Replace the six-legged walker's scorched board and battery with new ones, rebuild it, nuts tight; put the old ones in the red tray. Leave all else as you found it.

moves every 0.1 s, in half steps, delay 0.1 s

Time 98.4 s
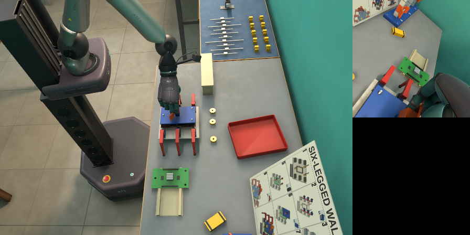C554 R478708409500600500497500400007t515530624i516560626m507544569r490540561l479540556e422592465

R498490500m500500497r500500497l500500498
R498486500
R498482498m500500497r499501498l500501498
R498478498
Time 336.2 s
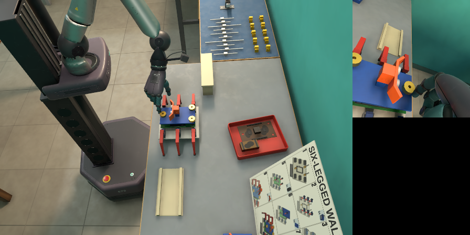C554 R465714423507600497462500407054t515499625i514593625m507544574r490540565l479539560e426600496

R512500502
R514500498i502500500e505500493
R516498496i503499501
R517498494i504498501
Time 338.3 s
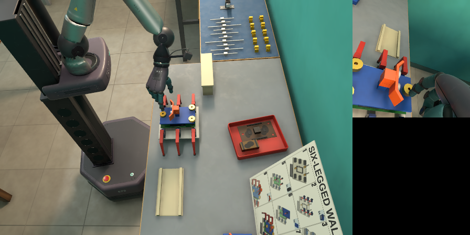C554 R467711424506600497459500409053t515499625i521590626m507544574r490540565l479539560e425599494

R498498498i495503499
Ri494502499
R497498496t500503500i497496500
R494490487502498502500t500511500i498488500
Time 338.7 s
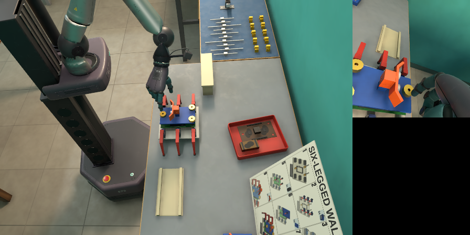C554 R467710423506600497460500409054t515499625i516594625m507544574r490540565l479539560e424599494

R490482471503498504500t500511500i500488500
R487476449503496506500t500511500i500489500
R483480432503496508500t500510500i500488500
R485498435503496508500t500510500i500490500
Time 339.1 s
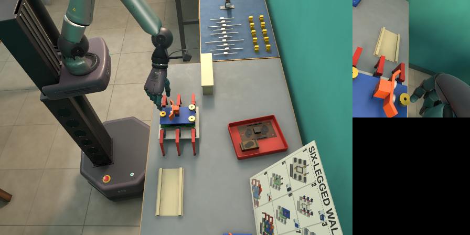C554 R466707418504600498461500408035t515512625i515580626m507544574r490540565l479539560e424597492

R490520451503496506500t500509500i500494500
R494538472t500500499i500496499
R494544487t500500499i500499500
R497532496500500500500t500501500i500497500
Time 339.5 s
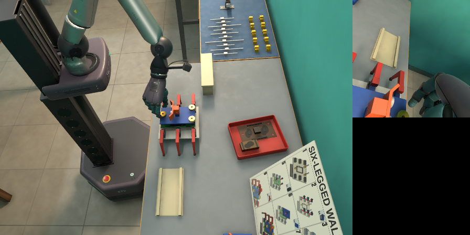C554 R464710410500600500463500407023t515520625i515572625m507544574r490540565l479539560e429599486

R498516498t501507499i501494499m500500499r500501499l500500498
R498504500t500501500i500501500m500500501r500500501l501500500
Rt500501500i500502500r500500501
Rl500500501
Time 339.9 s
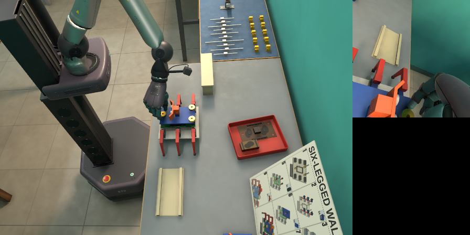C554 R464714410500600500463500407019t515522624i515569625m507544574r490540566l479539559e432601486

hold
R498484498
R498468498
R498470500
R498486502
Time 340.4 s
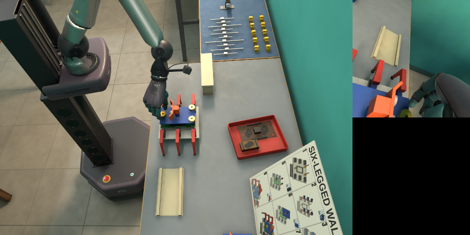C554 R464712410500600500463500407021t515522624i515571625m507544575r490540566l478539560e430600486

R498512502
R498530500
R498530498
R498518498
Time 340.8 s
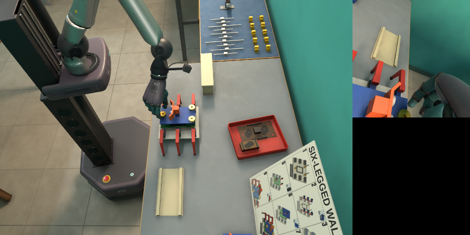C554 R464712410500600500463500407021t515522624i515571625m507544575r490540566l478539560e431600487

hold
hold
hold
Rt500496500i500505500
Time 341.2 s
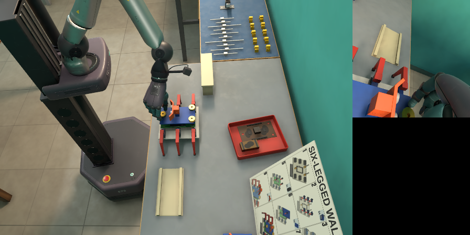C554 R464715410500600500463500407021t515522624i515571625m507544575r490540566l478539560e432602487

R500500502500500498500t500484500i500516500
R501500510497500496500t500478500i500522500
R505498520497500492500
R508498527497500490500
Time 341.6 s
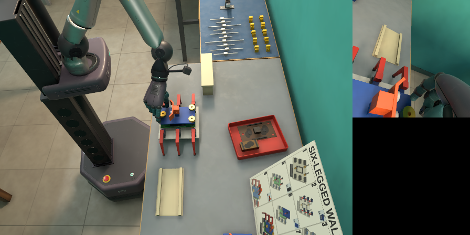C554 R464715411502600499463500407046t515505624i515589626m507544575r490540566l478539560e432602488

R509496535496500488500
R502498544497500492500
R494500547e475492527
R489500542
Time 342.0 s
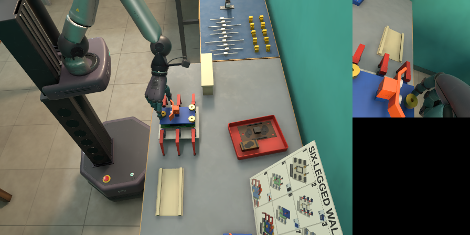C554 R466714418507600497463500407056t515499624i516596625m507544575r490540566l478539560e429601493

R492500533i499496501
R497498521i499494501
R499498510i500493502
Ri501493501
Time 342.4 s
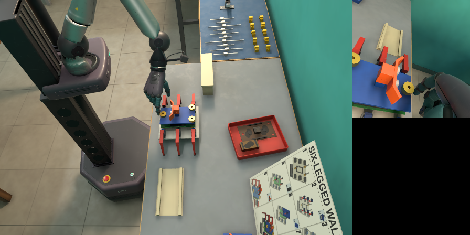C554 R465714423507600497463500407056t515499624i514596625m507544575r490540566l478539560e426600496

Ri501496501
hold
Ri501500500
R502500502i501501500
R507500505
R511500507i500502500
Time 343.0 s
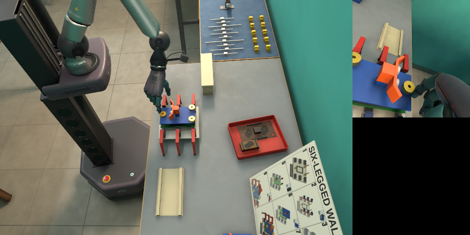C554 R465714423507600497463500407053t515499624i515591626m507544575r490540566l478539560e426600496

R513498504
R514498500i501501500
R516498496
R517498494
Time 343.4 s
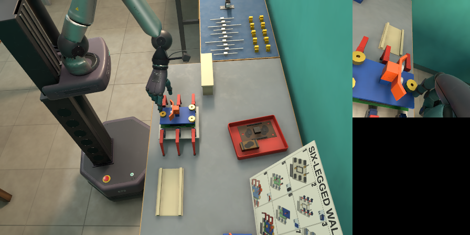C554 R467714424507600497462500407055t515499624i513594625m507544575r490540566l478539560e426601496

R517498492i504501500
R519498489i506502500
R517500488i506505500
R512500486i504507499
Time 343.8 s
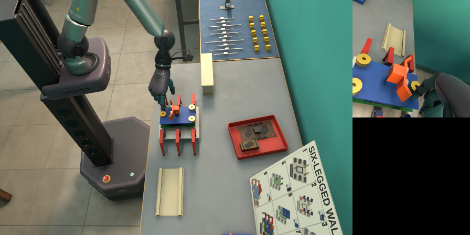C554 R470714424507600497462500407052t515499624i515589626m507544575r490540566l478539560e428601496

R508500487i502507499
R506498485i501508499
R504498483i500508499
R500498484i500506499
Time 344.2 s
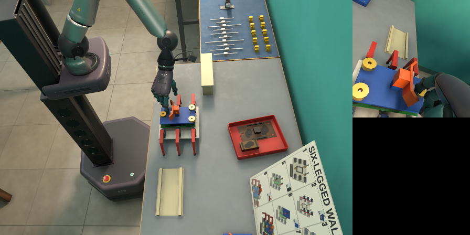C554 R472714422507600497463500407054t515499624i518594626m507544575r490540566l478539560e429602495

R498500486i499503499
R496500484
R494500487i498500500
R491498489i497498500
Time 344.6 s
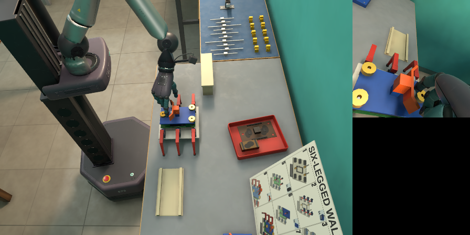C554 R472714420507600497463500407057t515499624i518598625m507544575r490540566l478539560e430602494

R487498494i498497500
R484498498i498497500
R482500502i498498500
R480500505
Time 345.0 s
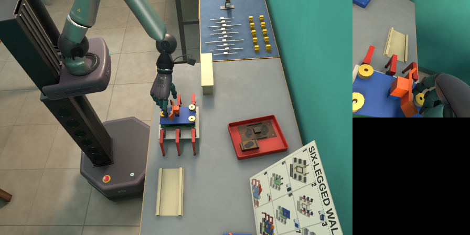C554 R471714418508600497463500407055t515499624i517595625m507544575r490540566l478539560e430602493

R479500507i497498500
R477498507i495498500
R475500509i493497500
R475500511i492495501
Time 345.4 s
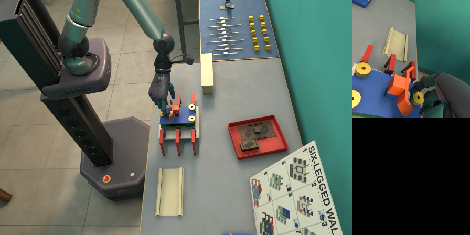C554 R469714419508600497464500407056t515499624i521597625m507544575r490540566l478539560e428601494

R476500513i491491501
R478500515i491488501
R484500516i491484502
R494500519i495484502
